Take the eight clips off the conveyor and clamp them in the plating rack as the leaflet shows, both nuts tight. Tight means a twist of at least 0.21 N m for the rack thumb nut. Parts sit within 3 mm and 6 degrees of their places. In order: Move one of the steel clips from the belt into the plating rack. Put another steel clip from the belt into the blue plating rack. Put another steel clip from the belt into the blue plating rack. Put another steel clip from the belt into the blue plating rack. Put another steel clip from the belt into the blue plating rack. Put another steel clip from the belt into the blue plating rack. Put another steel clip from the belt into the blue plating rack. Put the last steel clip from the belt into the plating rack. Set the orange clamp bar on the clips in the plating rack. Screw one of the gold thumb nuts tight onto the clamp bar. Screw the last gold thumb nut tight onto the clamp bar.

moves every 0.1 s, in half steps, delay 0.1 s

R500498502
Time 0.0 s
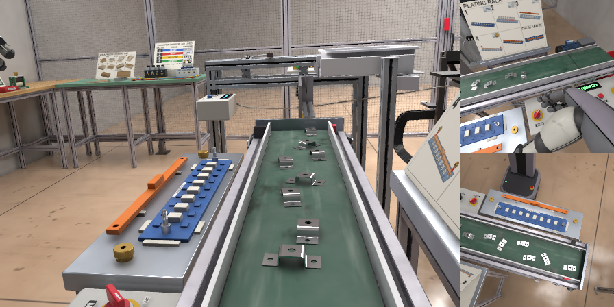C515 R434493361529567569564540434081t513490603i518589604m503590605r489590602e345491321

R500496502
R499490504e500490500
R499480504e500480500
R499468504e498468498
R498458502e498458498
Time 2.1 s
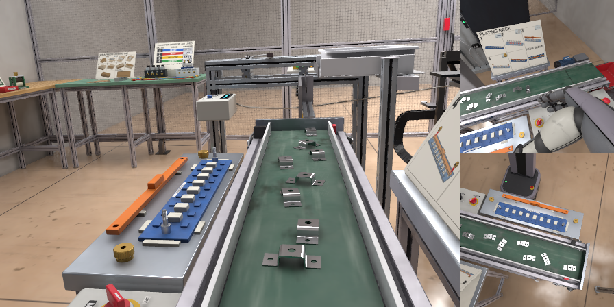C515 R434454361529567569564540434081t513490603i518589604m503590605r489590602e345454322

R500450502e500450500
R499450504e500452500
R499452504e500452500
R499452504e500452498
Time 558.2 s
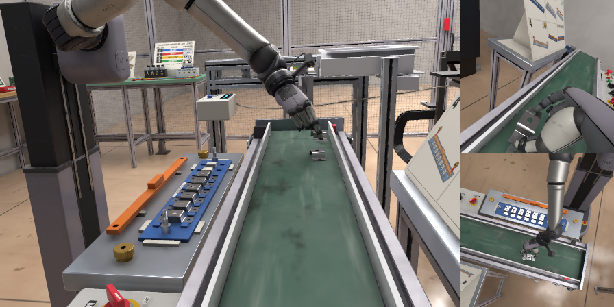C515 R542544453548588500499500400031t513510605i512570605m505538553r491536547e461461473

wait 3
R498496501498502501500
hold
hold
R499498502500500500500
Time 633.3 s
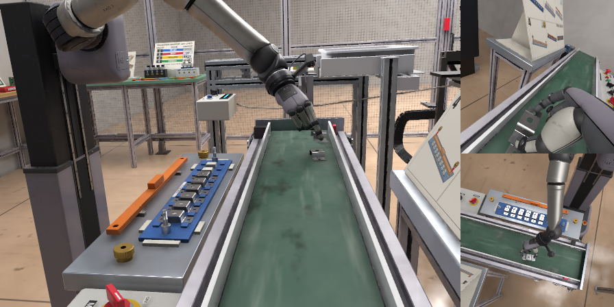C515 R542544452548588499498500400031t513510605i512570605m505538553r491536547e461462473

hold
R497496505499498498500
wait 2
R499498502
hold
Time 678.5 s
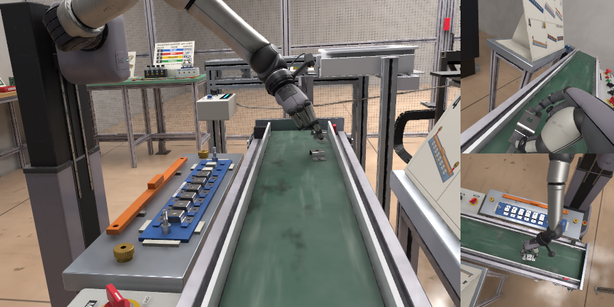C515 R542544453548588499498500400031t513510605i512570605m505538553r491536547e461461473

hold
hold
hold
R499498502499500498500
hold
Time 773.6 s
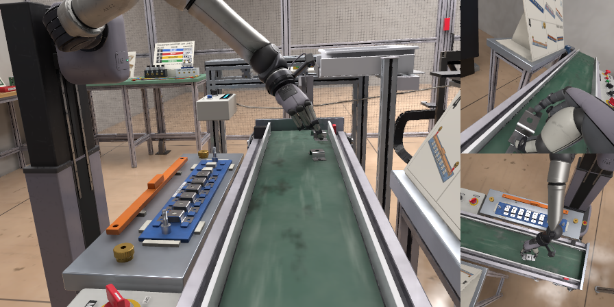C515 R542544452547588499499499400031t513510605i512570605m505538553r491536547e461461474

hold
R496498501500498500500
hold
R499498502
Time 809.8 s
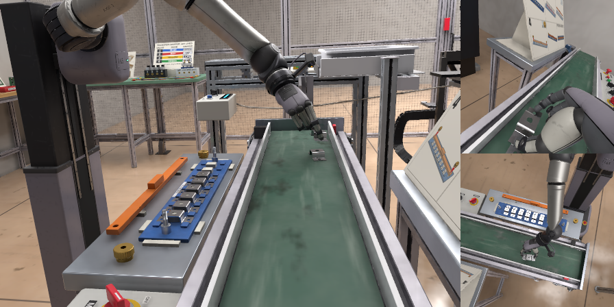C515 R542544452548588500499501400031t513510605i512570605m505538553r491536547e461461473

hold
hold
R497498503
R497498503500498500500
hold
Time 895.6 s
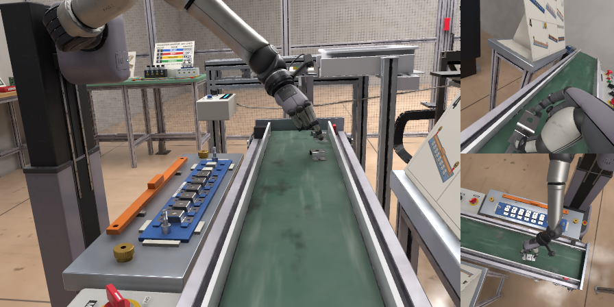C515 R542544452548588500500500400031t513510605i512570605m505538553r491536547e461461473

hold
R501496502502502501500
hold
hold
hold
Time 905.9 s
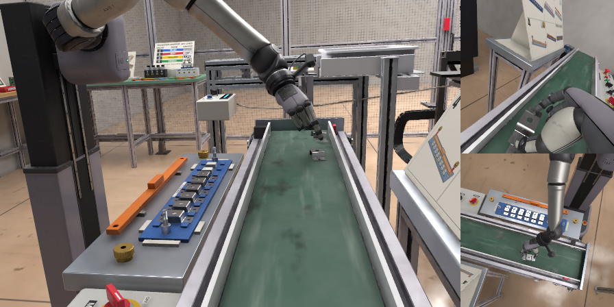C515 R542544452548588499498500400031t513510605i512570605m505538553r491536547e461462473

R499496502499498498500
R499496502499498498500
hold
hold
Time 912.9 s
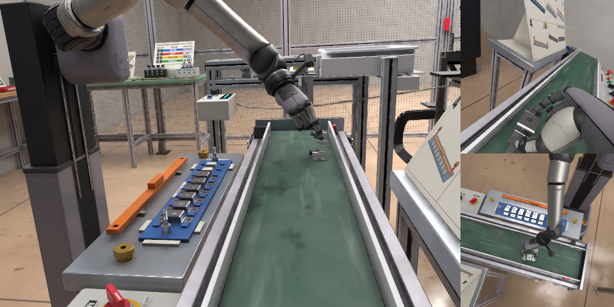C515 R542544453548588500500500400031t513510605i512570605m505538553r491536547e461461473

R499496502
hold
hold
hold
R498496501
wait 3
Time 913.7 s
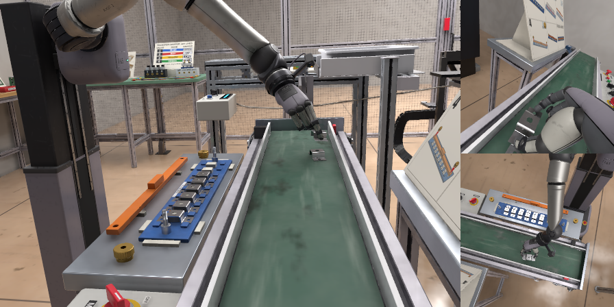C515 R542544452548588499499500400031t513510605i512570605m505538553r491536547e461461473

hold
R499498502500502500500
hold
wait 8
R499498504499498498500
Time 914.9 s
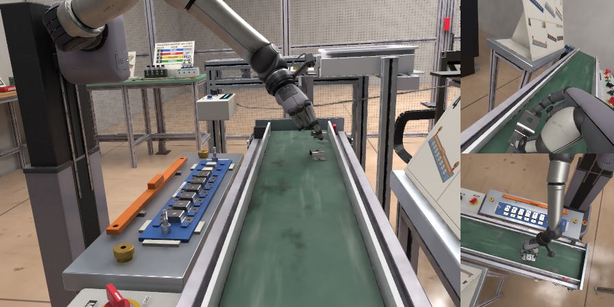C515 R542544452548588499498500400031t513510605i512570605m505538553r491536547e461461473

hold
hold
hold
hold
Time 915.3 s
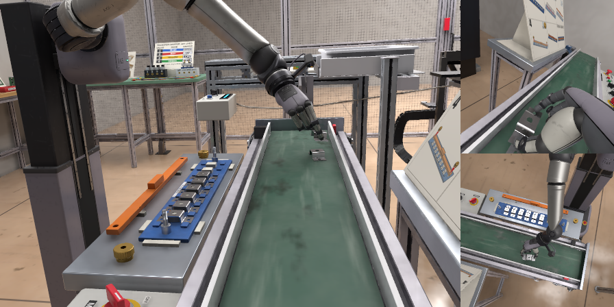C515 R542544453548588499499500400031t513510605i512570605m505538553r491536547e461461473

R496498501500502500500
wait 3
R499496502
R499496502500498500500
hold
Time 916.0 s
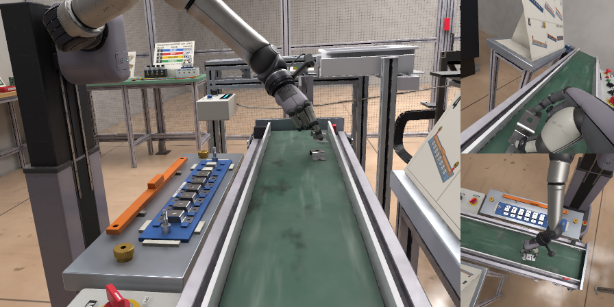C515 R542544452548588499498500400031t513510605i512570605m505538553r491536547e461461473

hold
hold
R499494502500498500500
R499492502500494500500
R499496502500492500500
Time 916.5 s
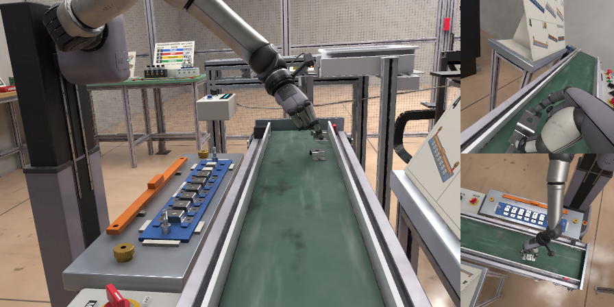C515 R542544452548588500500500400031t513510605i512570605m505538553r491536547e461461473

R497500503
R497502505500496500500
hold
R499498502
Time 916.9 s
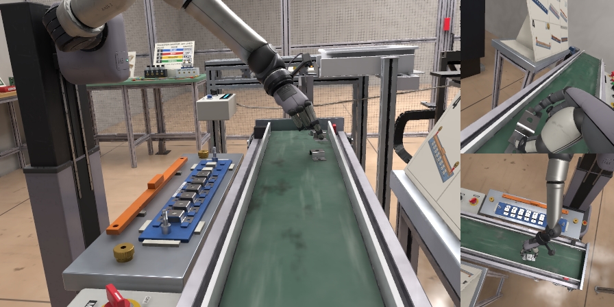C515 R542544453548588502504500400031t513510605i512570605m505538553r491536547e460461472

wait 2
R499494502498504501500
R499492502498506501500
R501496502498506501500
R501500502500506500500
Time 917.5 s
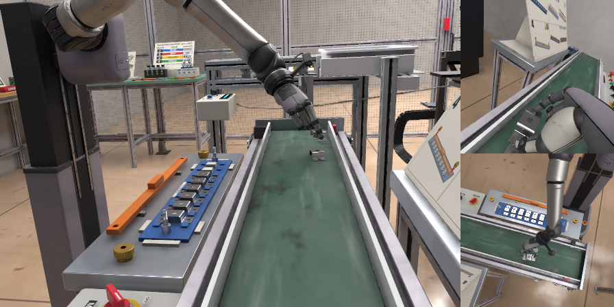C515 R542544452548588501502500400031t513510605i512570605m505538553r491536547e460461473

hold
R499500502
hold
hold
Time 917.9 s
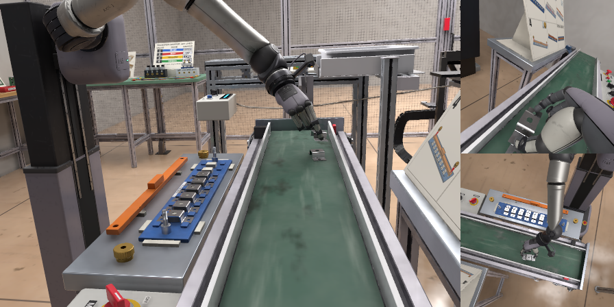C515 R542544452548588500499500400031t513510605i512570605m505538553r491536547e461461473

hold
hold
R499496502500502500500
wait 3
R497498503
R497498503499498498500
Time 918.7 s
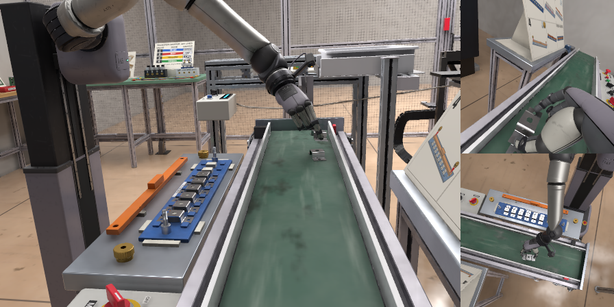C515 R542544452548588499498500400031t513510605i512570605m505538553r491536547e461461473

hold
hold
hold
hold
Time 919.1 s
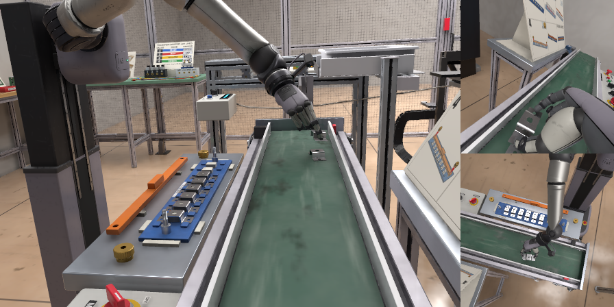C515 R542544452548588500499500400031t513510605i512570605m505538553r491536547e461461473

R499498502499500502500
hold
hold
hold
R499498502499500498500
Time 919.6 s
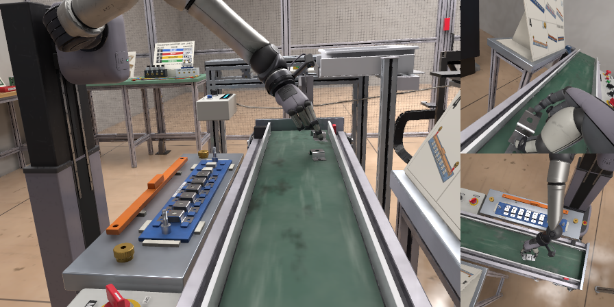C515 R542544452547588499499499400031t513510605i512570605m505538553r491536547e461461473

R499496502501502498500
hold
hold
hold
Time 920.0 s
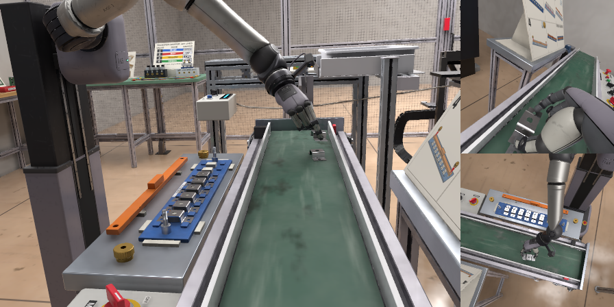C515 R542544452548588499498500400031t513510605i512570605m505538553r491536547e461461473

R499498502498498501500
hold
hold
hold
hold
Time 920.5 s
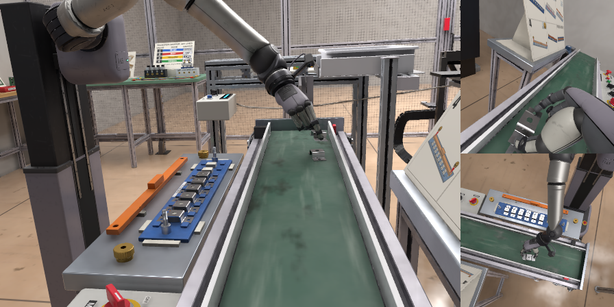C515 R542544452548588499499499400031t513510605i512570605m505538553r491536547e461461473

R499498502500498500500
R499498502500496500500
hold
hold
hold
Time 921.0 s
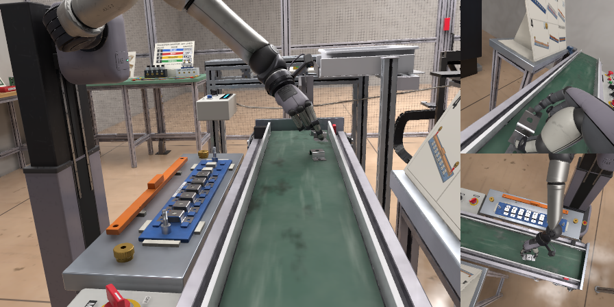C515 R542544452548588500501500400031t513510605i512570605m505538553r491536547e461461473

R499496502500502500500
R499496502502504499500
hold
hold
hold
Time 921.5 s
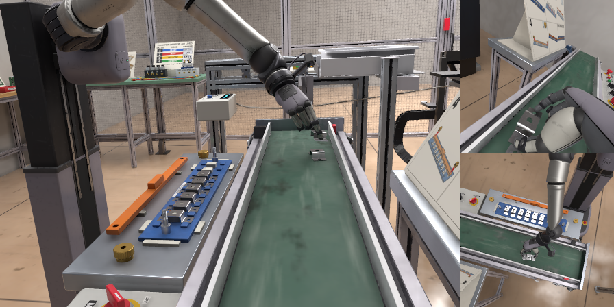C515 R542544452548588500499501400031t513510605i512570605m505538553r491536547e461461473

hold
R497498503498502499500
hold
hold
R499496502500500500500
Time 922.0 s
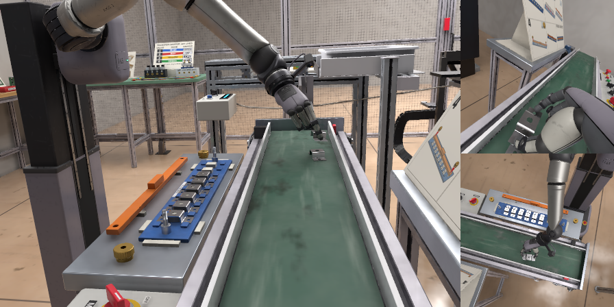C515 R542544452548588499498500400031t513510605i512570605m505538553r491536547e461461473

hold
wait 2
R499498502
R499498502500498500500
hold
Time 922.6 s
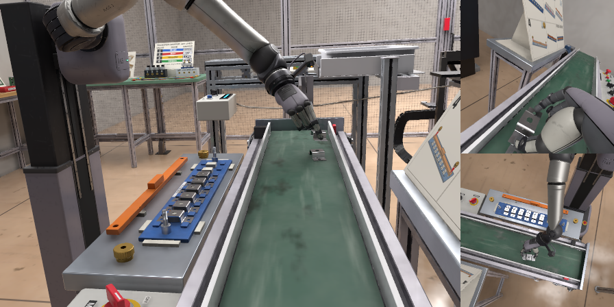C515 R542544452548588499499500400031t513510605i512570605m505538553r491536547e461461473

hold
hold
hold
R498498501
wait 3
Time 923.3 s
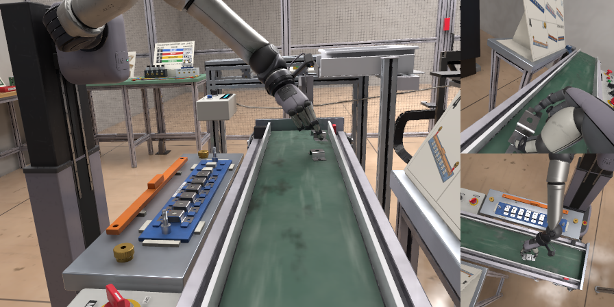C515 R542544452548588500499500400031t513510605i512570605m505538553r491536547e461461473

R499496504500502500500
hold
hold
R499498502
hold
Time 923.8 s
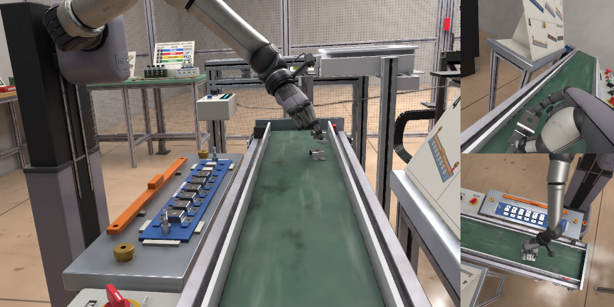C515 R542544452548588499499500400031t513510605i512570605m505538553r491536547e461461473

hold
hold
R499498502498498501500
hold
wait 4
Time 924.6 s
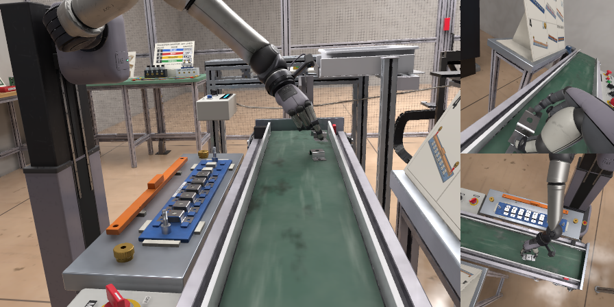C515 R542544452548588499499499400031t513510605i512570605m505538553r491536547e461461473

hold
R499496502502502499500
hold
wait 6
R497498503498500499500
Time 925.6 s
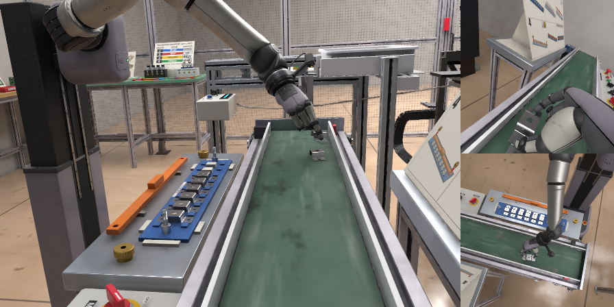C515 R542544452548588500499500400031t513510605i512570605m505538553r491536547e461461473

hold
hold
hold
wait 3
R501498502501502502500
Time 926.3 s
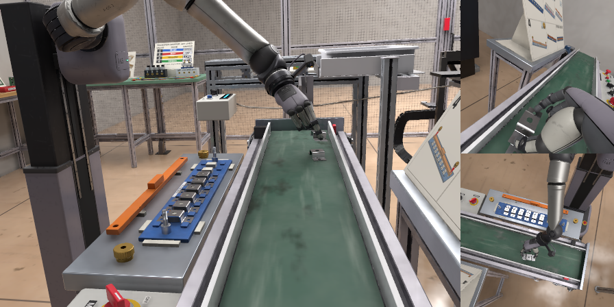C515 R542544452548588499499499400031t513510605i512570605m505538553r491536547e461461473

hold
hold
R499496502500502500500
hold
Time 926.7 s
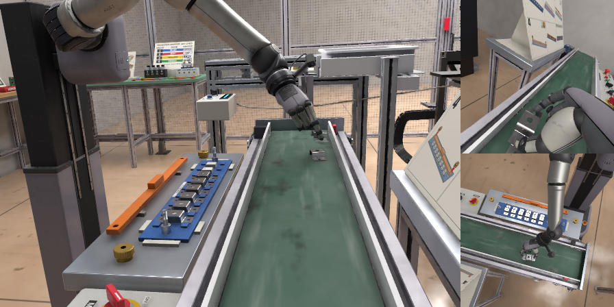C515 R542544452547588499498500400031t513510605i512570605m505538553r491536547e461462473

hold
hold
R497498503500496500500
hold
R497498503499496498500
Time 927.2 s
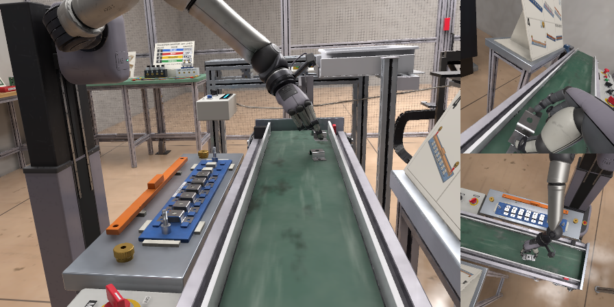C515 R542544452548588499498500400031t513510605i512570605m505538553r491536547e461462473

hold
hold
hold
hold
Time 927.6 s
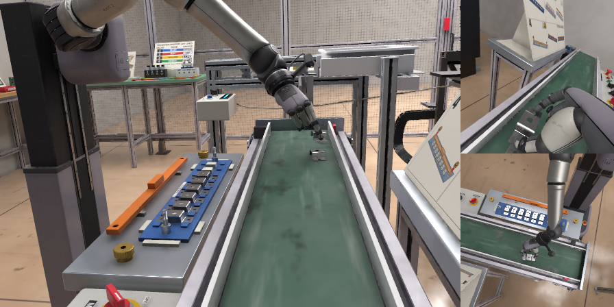C515 R542544453548588500499500400031t513510605i512570605m505538553r491536547e461461473

hold
hold
hold
R499496502501500502500
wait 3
R499498502499500498500
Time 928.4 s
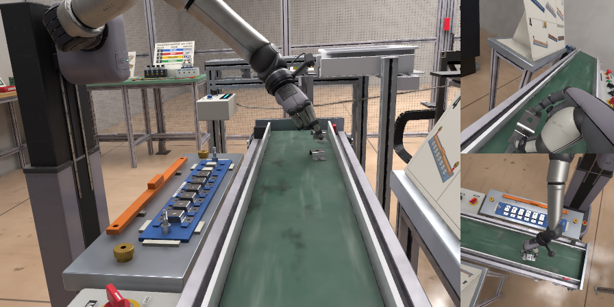C515 R542544453547588500499500400031t513510605i512570605m505538553r491536547e461461473

hold
hold
R499498502
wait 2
R499498502500502500500
hold
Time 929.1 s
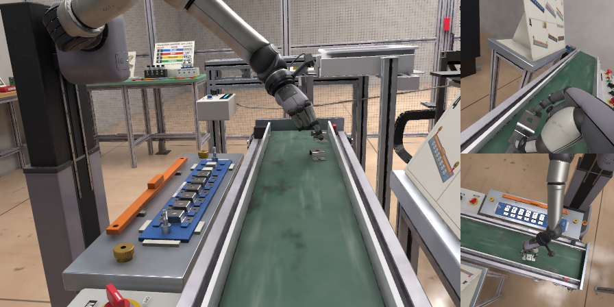C515 R542544452548588500499500400031t513510605i512570605m505538553r491536547e461461473

hold
hold
R499496502498498501500
hold
hold
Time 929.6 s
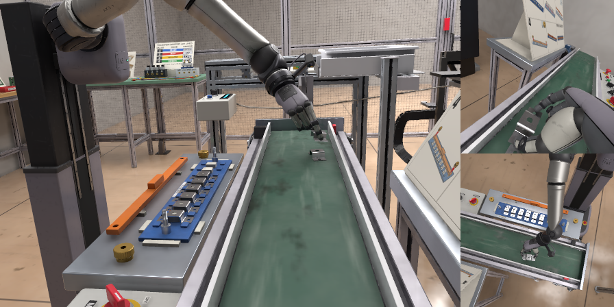C515 R542544452548588499499500400031t513510605i512570605m505538553r491536547e461461473

hold
hold
R498498501499502498500
hold
hold
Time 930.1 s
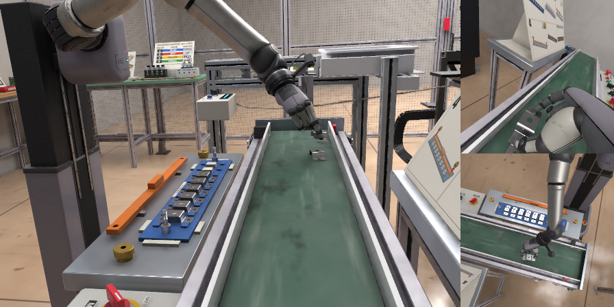C515 R542544452548588499499499400031t513510605i512570605m505538553r491536547e461461473

hold
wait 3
R497496505502498501500
hold
hold
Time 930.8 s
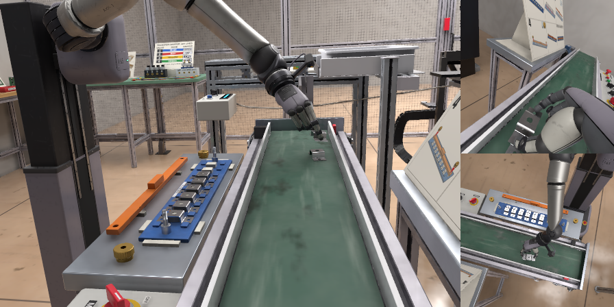C515 R542544452548588500499500400031t513510605i512570605m505538553r491536547e461461473

hold
R499498504
hold
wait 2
R498498501498500499500
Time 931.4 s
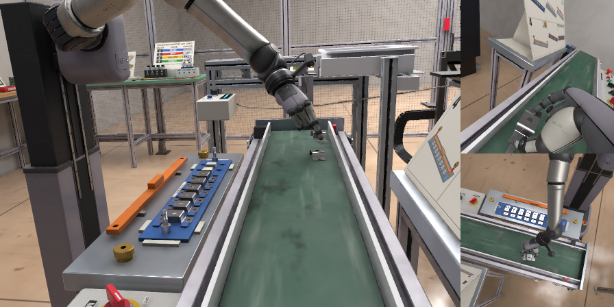C515 R542544453548588500499501400031t513510605i512570605m505538553r491536547e461461473

hold
hold
hold
R499496502500498500500
hold
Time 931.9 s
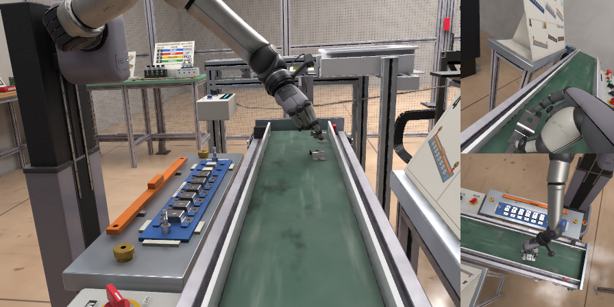C515 R542544452548588499499500400031t513510605i512570605m505538553r491536547e461461473

hold
hold
R499498502500502500500
R499498502500504500500
hold
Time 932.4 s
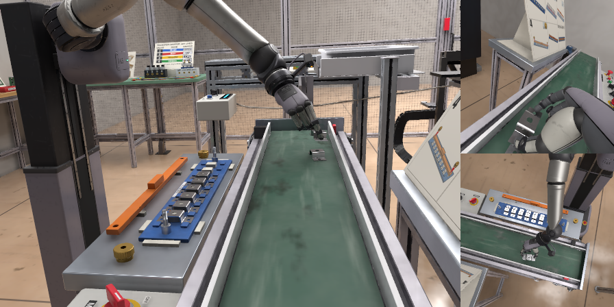C515 R542544452548588500500500400031t513510605i512570605m505538553r491536547e461461473

hold
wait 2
R499498502500498500500
hold
hold
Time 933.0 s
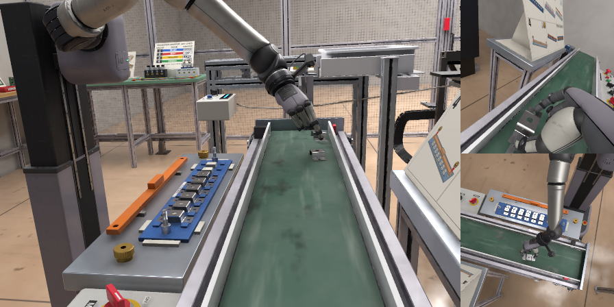C515 R542544453548588499499500400031t513510605i512570605m505538553r491536547e461461473

hold
hold
R498496501
hold
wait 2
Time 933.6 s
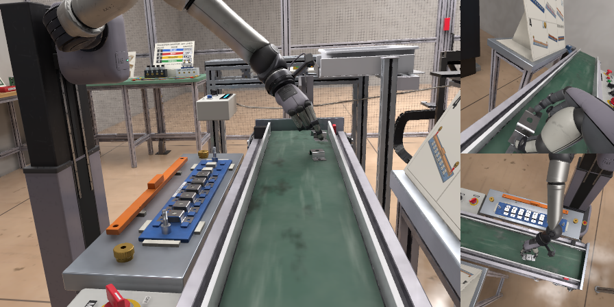C515 R542544452548588500499500400031t513510605i512570605m505538553r491536547e461461473

R497496503500498500500
hold
hold
R499498504
hold
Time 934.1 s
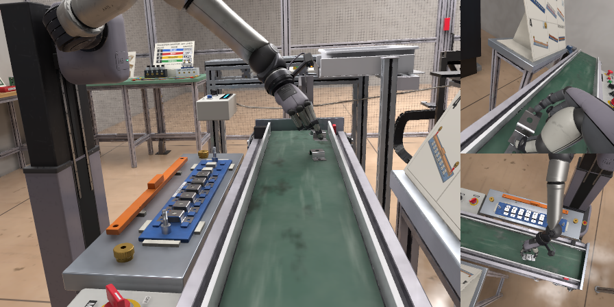C515 R542544452548588500500500400031t513510605i512570605m505538553r491536547e461461473

hold
R499498502
hold
hold
R499498502498502501500
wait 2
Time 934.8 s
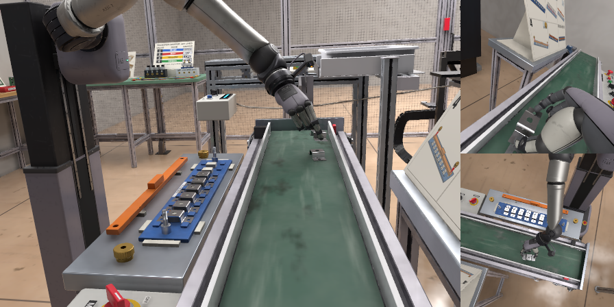C515 R542544452548588500500500400031t513510605i512570605m505538553r491536547e461461473

hold
R498496501499500498500
hold
hold
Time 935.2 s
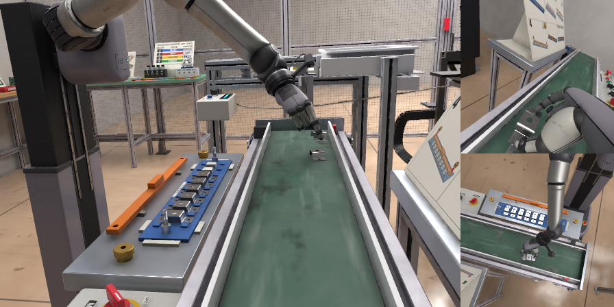C515 R542544452548588499499499400031t513510605i512570605m505538553r491536547e461461473

hold
hold
R497498503
hold
hold
R499498502
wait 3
R499498504502500499500
hold
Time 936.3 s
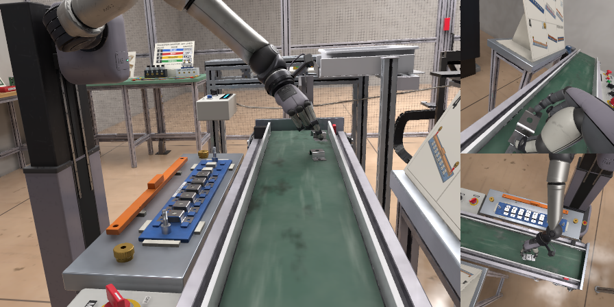C515 R542544452548588499499499400031t513510605i512570605m505538553r491536547e461461473

hold
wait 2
R499496502498502501500
hold
hold
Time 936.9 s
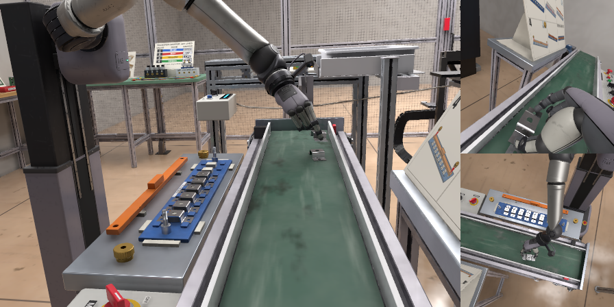C515 R542544452548588500499500400031t513510605i512570605m505538553r491536547e461461473

hold
R499498502500498500500
hold
hold
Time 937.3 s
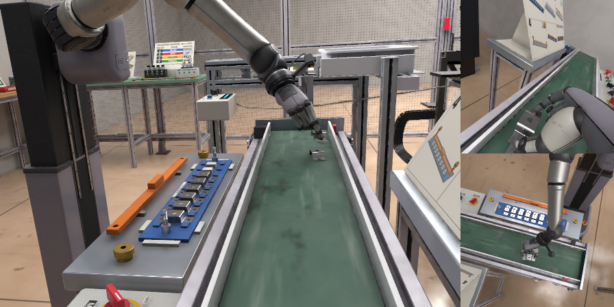C515 R542544453548588499499500400031t513510605i512570605m505538553r491536547e461461473

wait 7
R499496502500498500500
hold
hold
hold
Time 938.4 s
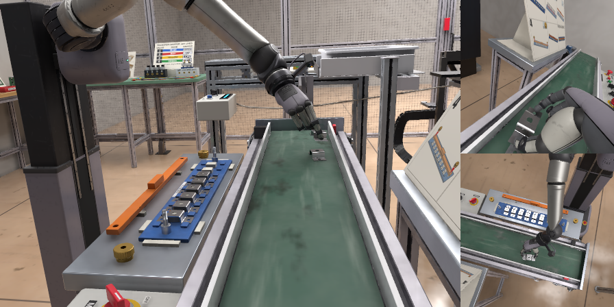C515 R542544453548588500500500400031t513510605i512570605m505538553r491536547e461461473

R498498501500504500500
R498498501500506500500
R499498502
hold
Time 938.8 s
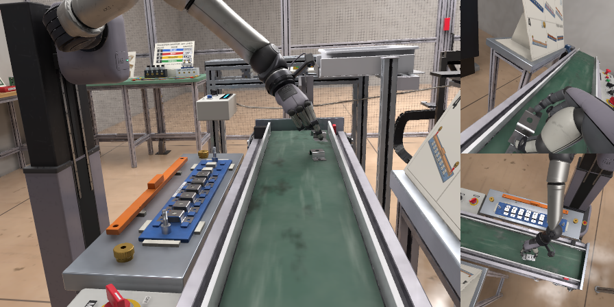C515 R542544452548588499498500400031t513510605i512570605m505538553r491536547e461461473

hold
hold
R497498505499498498500
hold
hold
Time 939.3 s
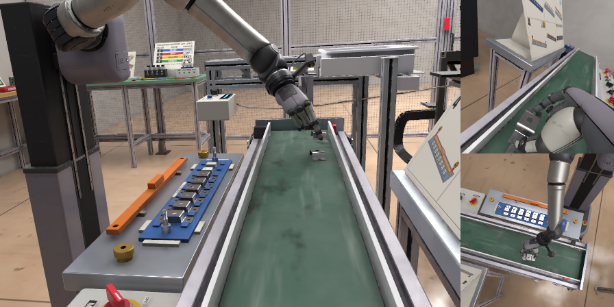C515 R542544453548588499498500400031t513510605i512570605m505538553r491536547e461461473

hold
R498496501500498500500
hold
hold
R499498502498498501500
